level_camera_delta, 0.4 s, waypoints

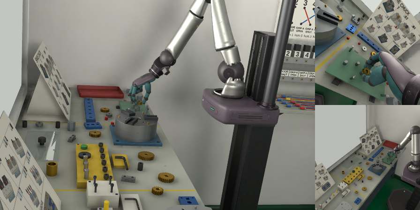R -18 560 1824, 0 100 0, -98 0 -21, 21, tips 15 29 124, 23 64 125, 6 66 125, -10 43 56, -22 41 51. Base. Camera 631, 3 30 95, 99 -11 0

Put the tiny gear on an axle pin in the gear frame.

R500505499500500500485t500507498i499498499m500495498r500499500l500500500
